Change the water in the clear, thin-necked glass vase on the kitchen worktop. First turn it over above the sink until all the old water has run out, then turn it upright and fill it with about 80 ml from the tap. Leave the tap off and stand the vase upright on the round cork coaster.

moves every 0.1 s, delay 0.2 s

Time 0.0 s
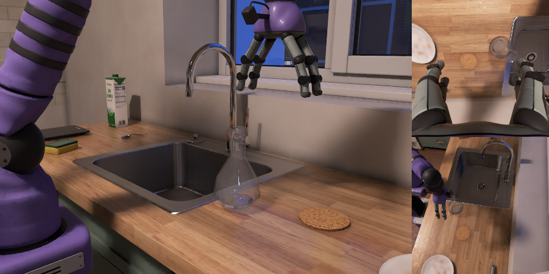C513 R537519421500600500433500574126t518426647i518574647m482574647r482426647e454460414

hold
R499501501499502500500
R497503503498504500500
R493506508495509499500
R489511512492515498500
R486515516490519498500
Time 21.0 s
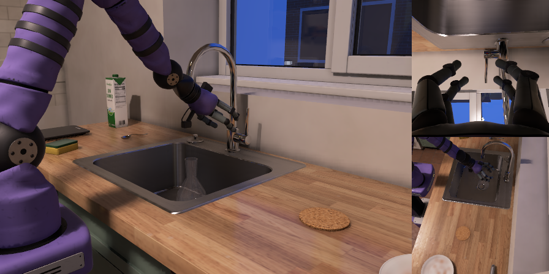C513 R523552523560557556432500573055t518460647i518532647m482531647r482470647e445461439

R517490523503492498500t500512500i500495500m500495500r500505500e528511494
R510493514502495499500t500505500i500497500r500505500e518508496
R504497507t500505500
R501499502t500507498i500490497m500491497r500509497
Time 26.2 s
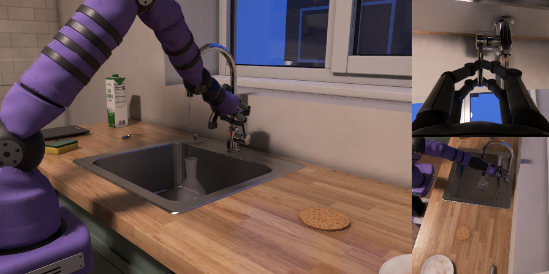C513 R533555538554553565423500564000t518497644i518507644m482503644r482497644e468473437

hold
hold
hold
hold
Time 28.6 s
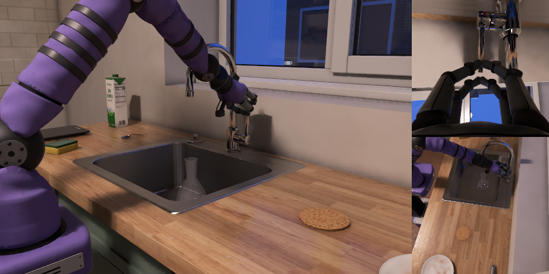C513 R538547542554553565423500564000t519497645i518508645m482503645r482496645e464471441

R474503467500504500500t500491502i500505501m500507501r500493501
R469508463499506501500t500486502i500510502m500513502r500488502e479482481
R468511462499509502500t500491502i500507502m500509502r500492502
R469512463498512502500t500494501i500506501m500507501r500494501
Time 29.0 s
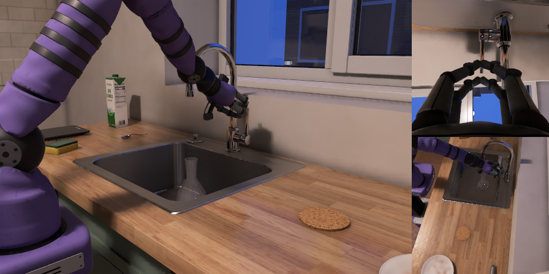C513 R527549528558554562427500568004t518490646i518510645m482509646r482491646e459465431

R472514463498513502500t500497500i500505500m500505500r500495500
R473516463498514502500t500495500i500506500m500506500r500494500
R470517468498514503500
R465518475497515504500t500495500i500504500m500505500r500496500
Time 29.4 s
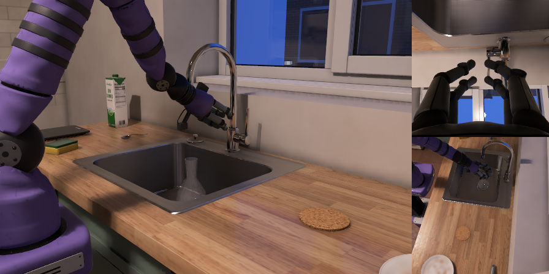C513 R514555511567556549441500581019t518483647i518517646m482517647r482483647e447459429

R461520488497515505500t500496500i500504500m500505500r500495500
R459523501497514506500t500495500i500505500m500505500r500495500
R458525510497513506500t500496500i500505500m500504500r500495500
R457526513497513506500t500496500i500505500m500504500r500496500
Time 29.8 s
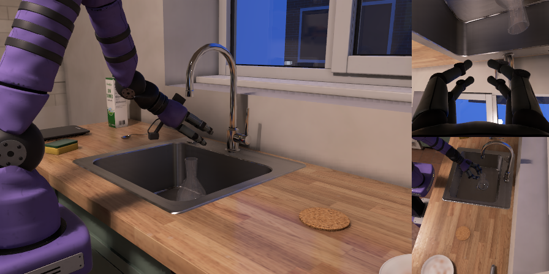C513 R497564505571562532460499591029t518477647i518522646m482523647r482477647e443459434

R459529514497511506500t500496500i500505500m500505500r500495500
R464535515498509505500t500492500i500509500m500509500r500491500
R471541515499507504500t500487500i500513500m500513500r500487500
R479544515t500484500i500516500m500516500r500484500
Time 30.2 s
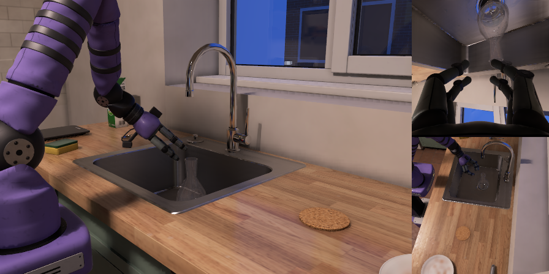C513 R479577511570569518476500597042t518471647i518529647m482529647r482471647e447467451

R485543513500501501500t500483500i500518500m500518500r500482500
R488540510t500483500i500518500m500519500r500481500
R491531507500500500500t500482500i500519500m500519500r500481500e507527525
R494518504t500485499i500518499m500518499r500482499
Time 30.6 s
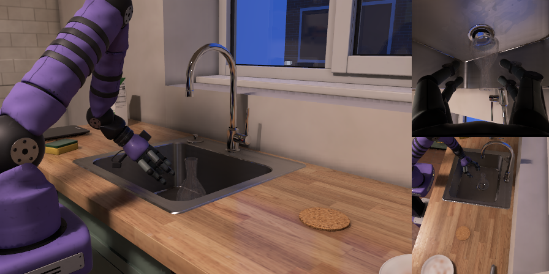C513 R472596517569571515479500598083t518450647i518549647m482549647r482450647e452482469

R497509502t500483499i500518499m500518499r500482499
Rt500489500i500513499
Rt500493501i500507500m500507500
Rt500497500
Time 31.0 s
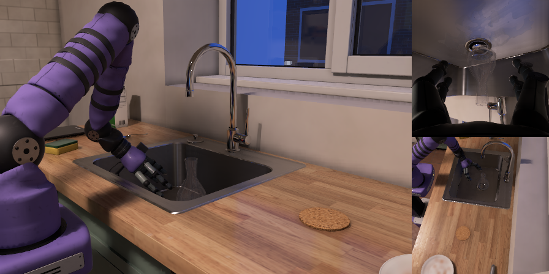C513 R470602518569571515479500598126t518429647i518572646m482572646r482428647e453487473

hold
hold
R505503501
R512508503
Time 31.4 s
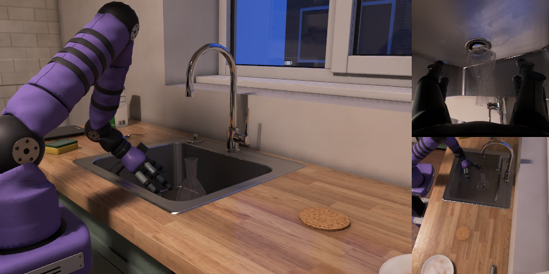C513 R470602518569571515479500598126t518426647i518574646m482574647r482426646e453487473

R523516506
R530522508
R530524508
R526522507t500503500i500497500m500497500r500503500
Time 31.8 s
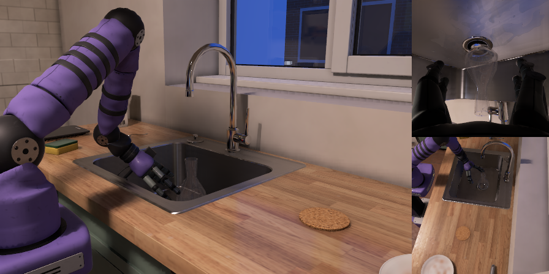C513 R478607520569571515479500598126t518426647i518574647m482574647r482426646e456490474

R521518505t500505501i500493502m500494502r500507502
R517513504t500512504i500482505m500482505r500519505
R513510503t500502500i500498500m500498500r500501500
R509508503t500507501i500490502m500490502r500510502
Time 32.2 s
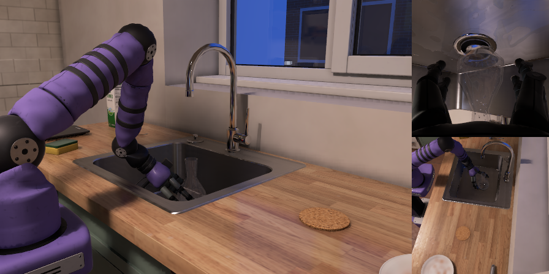C513 R490617523569571514479500598118t518432648i518566649m482567649r482434649e463500477

R505505501t500495498i500507497m500508497r500493497
Rt500503501i500494501m500495501r500506501
Rt500496498i500507497m500507497r500492497
Rt500502499i500503498m500504498r500497498
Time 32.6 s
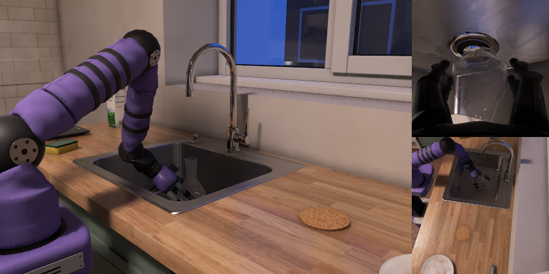C513 R492619524569571515479500598114t518433648i518563649m482564649r482437649e464502477

R500499500t500504499i500501498m500502498r500499498
Rt500506499m500498499
Rt500505499i500496499m500497499r500504499
Ri500496500m500497500r500504500
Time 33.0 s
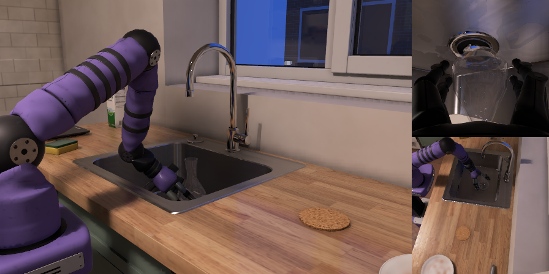C513 R492619524569571515479500598110t518438647i518564647m482566647r482436647e464502477

Ri500496500m500496500r500505500
Rt500501500i500495500m500496500r500505500
Rt500502500i500495500m500496500r500505500
Rt500503500i500495500m500496500r500505500
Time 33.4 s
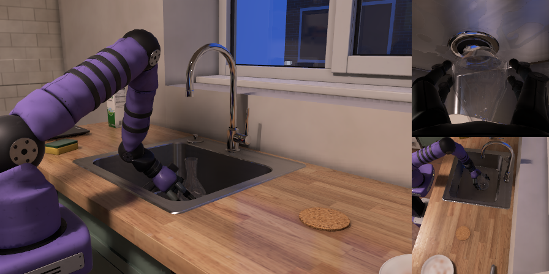C513 R492619524569571515479500598102t518441646i518559647m482561647r482442647e465502477

Rt500503500i500495500m500496500r500505500
Rt500503500i500495500m500496500r500505500
Rt500503500i500495500m500496500r500505500
Rt500498500i500501500m500496500r500500501
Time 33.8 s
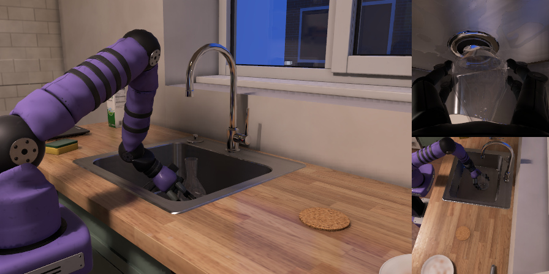C513 R492619524569571515479500598094t518444646i518554646m482557647r482447646e465502477

Rm500496500
R500499500m500496500
R500497500i500499500m500496499r500499499
R500493500m500495500r500498499
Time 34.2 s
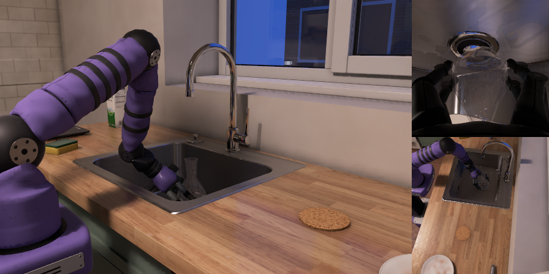C513 R492619524569571515479500598097t518442646i518555646m482552647r482446647e465502477

R500487499m500495500
R500482498t500511501i500490501m500491501r500509501
R500480499t500524500i500471499m500473498r500529499
R499481500t500534497i500456493m500459491r500545493
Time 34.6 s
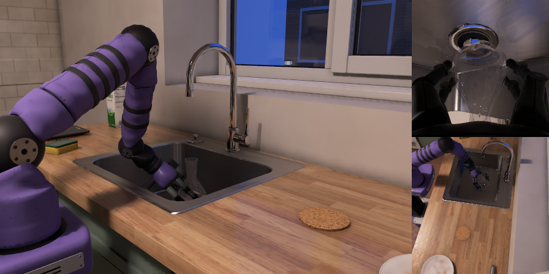C513 R492614523569571515479500598092t518444647i518552647m482547647r482446647e463497475

R499485501t500534495i500455490m500461489r500540491e499490493
R499490501i500455489r500535492
R499495500
hold
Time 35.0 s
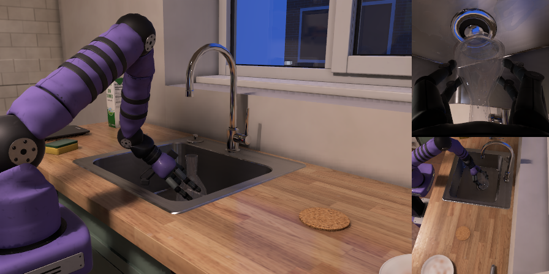C513 R492608524569571515479500598082t519450647i518548647m482539647r482459647e463493472

hold
hold
R500501500
R500504500
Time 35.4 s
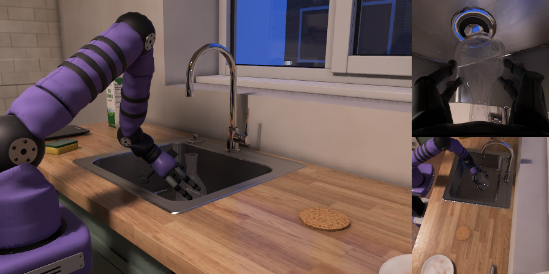C513 R492607524569571515479500598082t519450647i518548647m482539647r482459647e462493472

R500506499
R500506499
R500505500
R500505500t499524498i500465494m500472494r500526495
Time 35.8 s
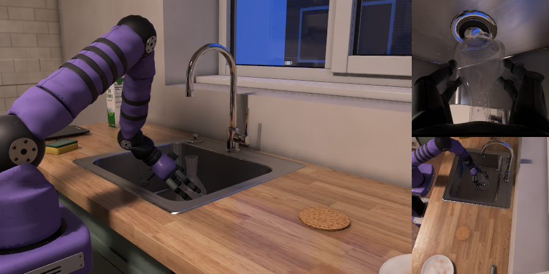C513 R492610524569571515479500598082t519450647i518548647m482539647r482459647e463495473

R500503500t500508500i500488500m500490499r500509499
Rt500499500i500501500m500501500r500499500
Rt500499500i500501500m500501500r500499500
Rt500499500i500502500m500501500r500499500
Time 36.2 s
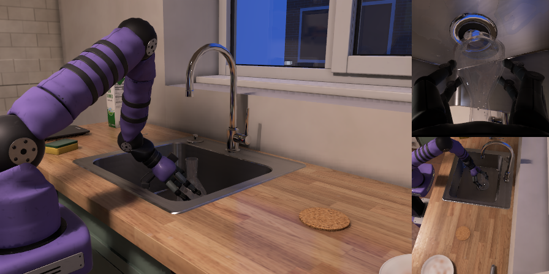C513 R492611524569570515479500598085t519448646i518549647m482540647r482457647e463496474

Rt500498500i500502500m500502500r500498500
Rt500495500i500505500m500507500r500493500
Rt500490500i500511500m500520500r500483500
Rt500487500i500515500m500524499r500480499
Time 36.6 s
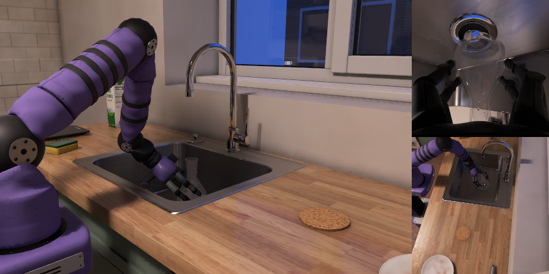C513 R492611524569571515479500598091t519445647i518552647m482544647r482454647e463496474

Rt499485500i500517499m500521499r500482499
Rt499493500i500510499m500511499
Rt500499500i500503499m500504500
Rt500502500i500499500r500499500
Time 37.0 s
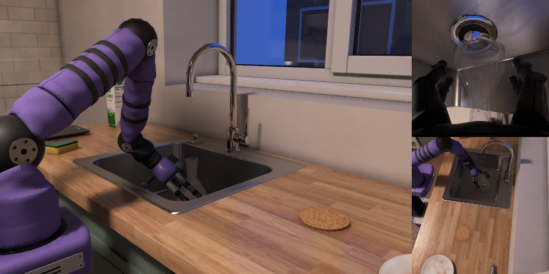C513 R492612524569571515479500598125t518429647i518570647m482569646r482432647e463496474

hold
R500500500
R500504500
R500508500
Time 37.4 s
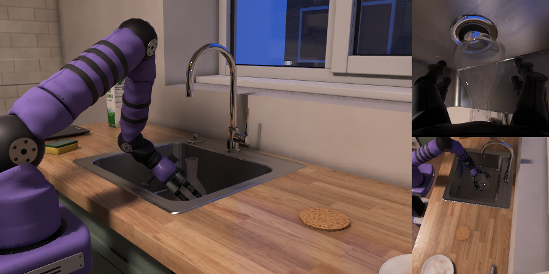C513 R492612524569571515479500598123t518431647i518569647m482569647r482431647e463496474

R501511500
R501512500
R501511500
R500508500
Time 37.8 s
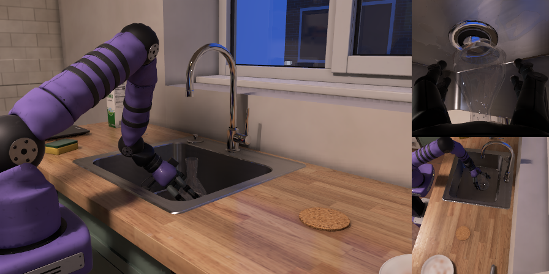C513 R493616524569571515479500598123t518431647i518569647m482569647r482431647e464498475

hold
R500501499
hold
Rt500505500i500495500m500495500r500505500
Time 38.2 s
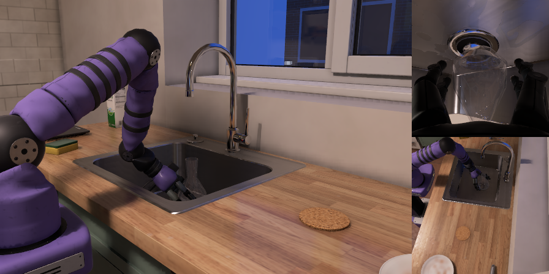C513 R492619524569571515479500598123t518431647i518569647m482569647r482431647e465501477

hold
Rt500504500i500496500m500495500r500505500
Rt500502500i500496500m500496500r500505500
Rt500502500i500496500m500496500r500505500
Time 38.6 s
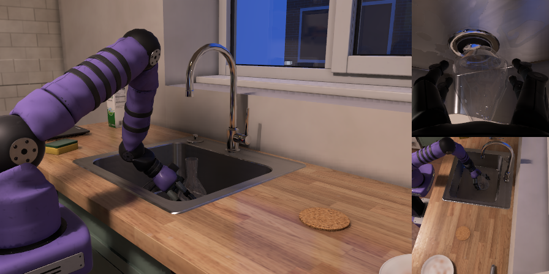C513 R493619524569571515479500598113t518436647i518564647m482564647r482436647e465502477

Rt500502500i500496500m500496500r500505500
Rt500503500i500496500m500496500r500505500
Rt500503500i500496500m500496500r500505500
Rt500504500i500496500m500496500r500505500
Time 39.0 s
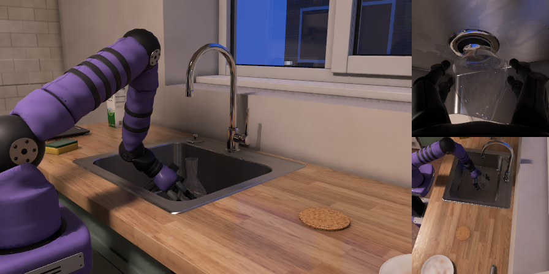C513 R493619524569571515479500598105t518439647i518560647m482559647r482442647e465501477

Rt500503500i500496500m500495500r500505500
Rt500503500i500496500m500495500r500505500
Rt500503500i500496500m500495500r500505500
Rt500504500i500501500m500495500r500501500
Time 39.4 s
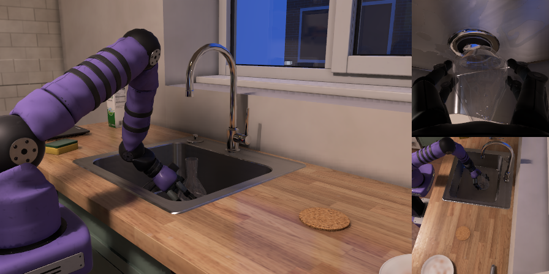C513 R493619524569571515479500598097t518443647i518556647m482554647r482447647e465501477

Rt500504500i500501500m500495500
Rt500505500i500492500m500493500r500508500
Rt500517500i500473499m500474498r500527498
R500499501t500529498i500456495m500457493r500543493
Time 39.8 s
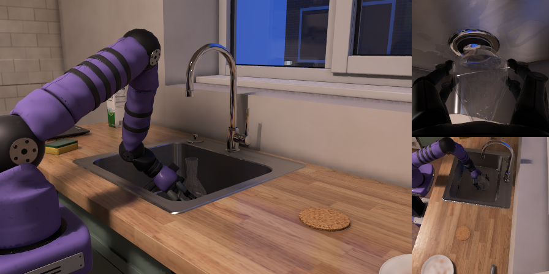C513 R493619524569571515479500598094t518445647i518555647m482552647r482448646e465501477

R499496501t500534497i500452492m500452490r500548490
R499491500
R500485500t499533496r500548489
R500481500
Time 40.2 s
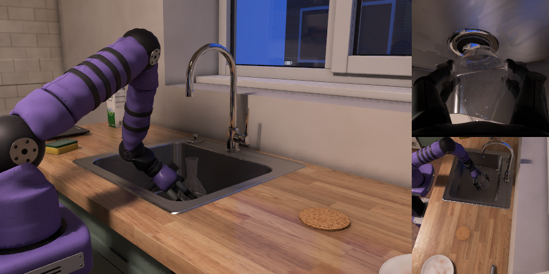C513 R492617524569571515479500598089t519447647i518552647m482550646r482450646e464500476

R500478500
R500482499
R500488500
R500493500
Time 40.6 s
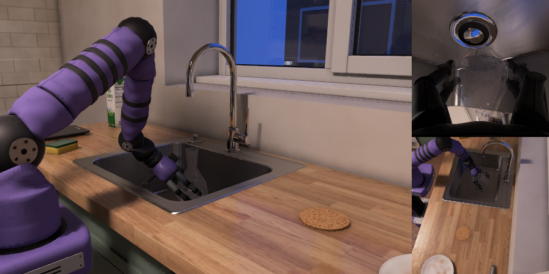C513 R493609524569571515479500598089t519447647i518552647m482550646r482450646e463494473

R500496500
hold
hold
hold
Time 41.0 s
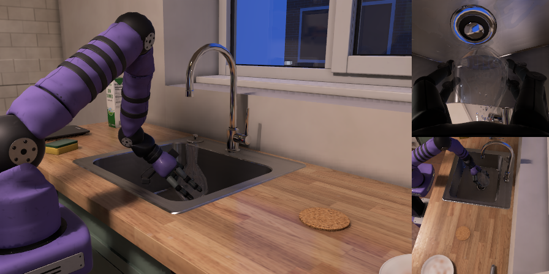C513 R493607524569571515479500598089t519447647i518552647m482550646r482450646e462493472

R499493496
R498485493
R497474488e497479483
R498464484
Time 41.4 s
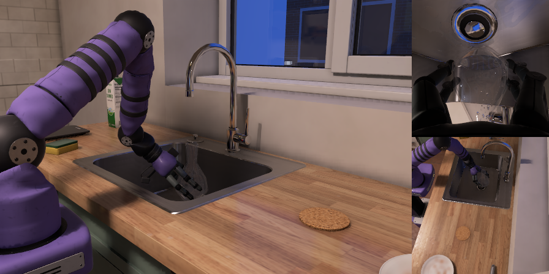C513 R493606523569571515479500598089t519447647i518552647m482550646r482450646e462492472

R498457481
R497454479
R499455476500502500500
R503458473500505500500
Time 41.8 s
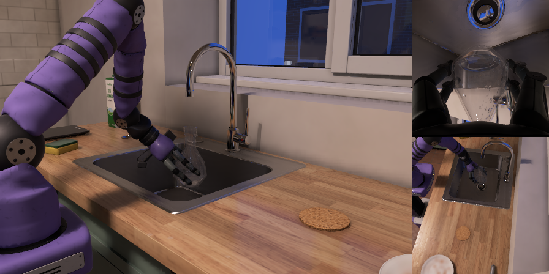C513 R491587515569571515479500598089t519447647i518552647m482550646r482450646e456475457

R511462472499509500500
R518465472499512500500
R524467471500516500500
R527469469500518500500
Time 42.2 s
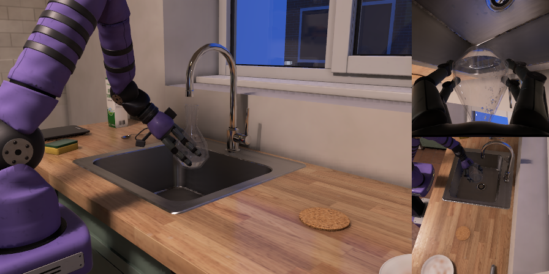C513 R496570502570571506491500600089t519447647i518552647m482550646r482450646e447463443

R530472466500517500500
R532476463500516499500
R533484462500515499500
R533492464499514500500
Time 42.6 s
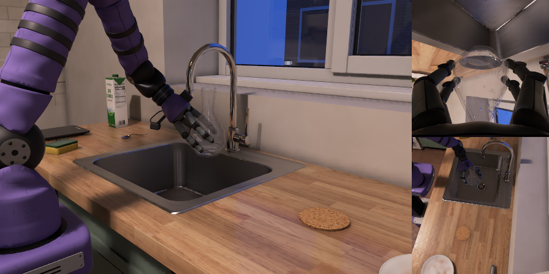C513 R509558486570571488517500599088t519447647i518552647m482550646r482451646e443459435

R535496464499512500500e512503491
R536498464500511499500
R536499462500511499500
R534500461500510499500
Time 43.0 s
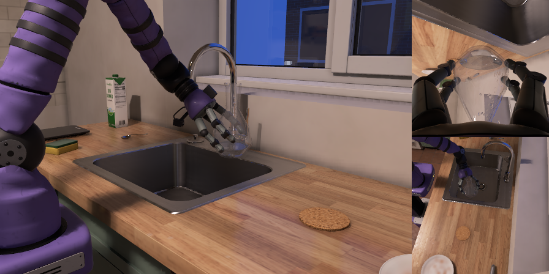C513 R524556469566571474536500593088t519447647i518552647m482550646r482451646e447460430

R533501463500510499500
R533501465500510499500
R533501465500510499500
R532500464499510500500
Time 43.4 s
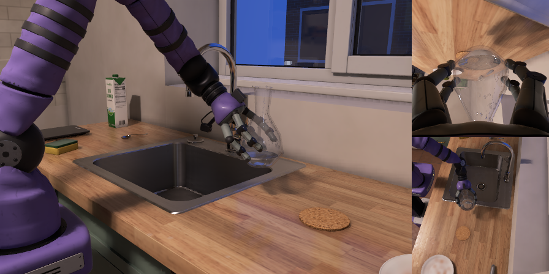C513 R539557452562570464551500586088t519448647i518552647m482550646r482451646e454462428

R530499465499510500500e519508492
R526498468500509499500
R518499476500506499500
R510500486500503499500
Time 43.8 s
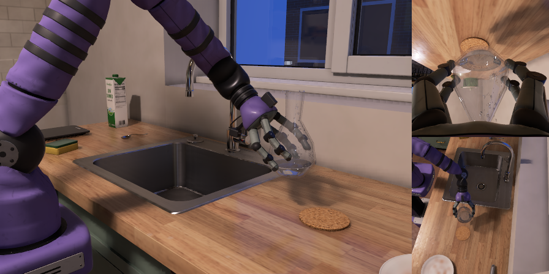C513 R552557436555570455563500578088t519448647i518552647m482550646r482451646e462465425

R504500494
hold
hold
hold
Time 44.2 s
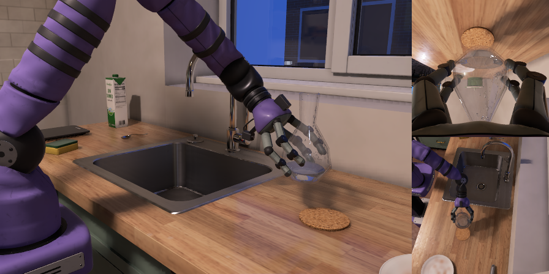C513 R555557432555570453565500576088t519448647i518552647m482550646r482451646e463466424

hold
hold
R499498500i501454491m501453490r501547489
R499498499i501454491m501453490r501547489
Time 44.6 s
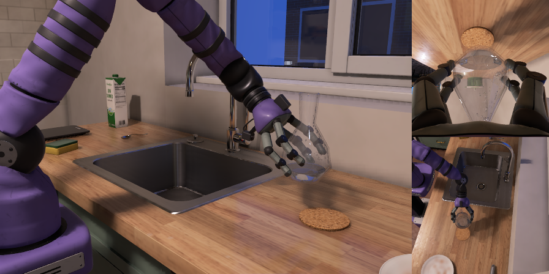C513 R555557432555569453565500576088t519448647i518552647m482550646r482451646e463466424

Ri501454491m501453490r501547489
Ri501454491m501453490r501547489
Ri501454491m501453490r501547489
Ri501454492m501453490r501547489
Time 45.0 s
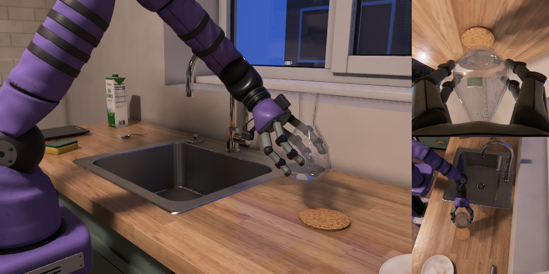C513 R555557432555569453565500576088t519448647i518552647m482550646r482451646e463466424

R502503498i501454492m501453490r501547489
R505509494i501454491m501453490r501547489
R509515490499501500500i501454491m501453490r501547489
R512520488499501499500i502454491m501453490r501547489
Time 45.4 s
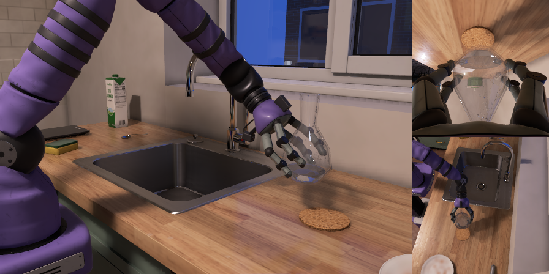C513 R556559430555569453565500576088t519448647i518552647m482550646r482451646e465467424

R514522487i502454491m502453490r501547489
R513523487499500499500i502454492m502453490r502547489
R510519490i502454492m502453490r502547489
R507515494i502454491m502453490r502547489
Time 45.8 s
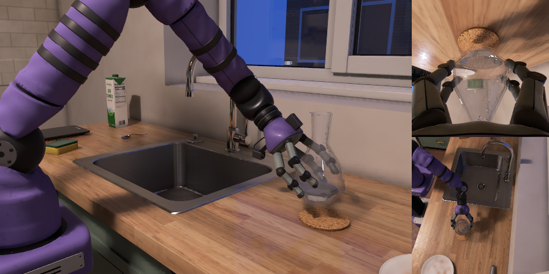C513 R562569425555568452566500575088t519448647i518552647m482550646r482451646e472472425

R503510497i502454491m502453490r502547489
R500508498i502454491m502453490r502547489
R499505499i502454492m502453490r502547489
R498505500i502455492m502453490r502547489
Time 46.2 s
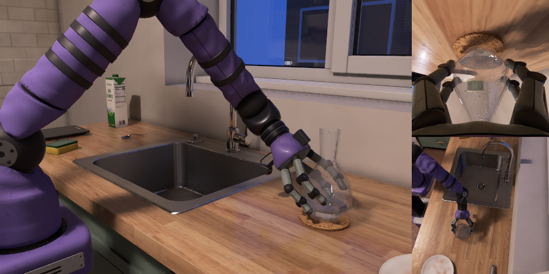C513 R564575423555568451566500575088t519448647i518552647m482550646r482451646e475475425

Ri502454492m502453490r502547489
R498506500t499524499i501465496m501464495r501536494
Rt500508500i500488500m500487500r500513500
R499505500t500499500i500501500m500500501r500499500
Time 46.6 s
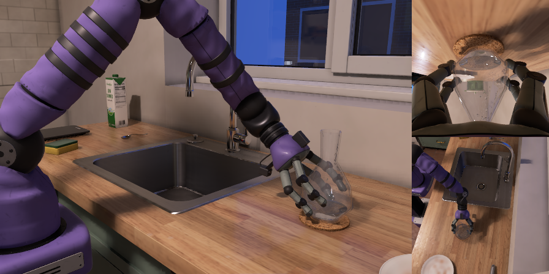C513 R564575423556567451566500575088t519448647i518552647m482550647r482451646e476476425

Rt500499500m500501500r500499500
Rt500498500i500501500m500501500r500498500
Rt500498500i500502500m500501500r500499500
Rt500494500i500505500m500503500r500495500
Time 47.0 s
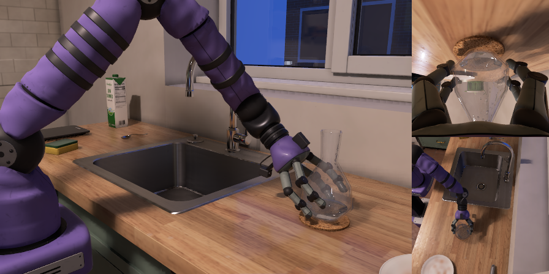C513 R564576423555568451566500575091t519446646i518554646m482554647r482448646e476476425

Rt500491500i500511500m500510500r500489500
Rt500487500i500515500m500516499r500485500
R499500501t500489500i500512500m500513500r500487500
Ri500505500
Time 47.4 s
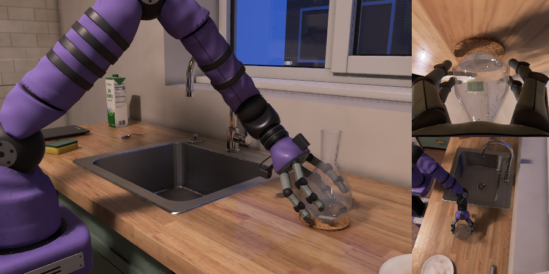C513 R564576423555568451566500575113t519436647i518565647m482564647r482438647e476476426

Rm500501500
hold
hold
hold
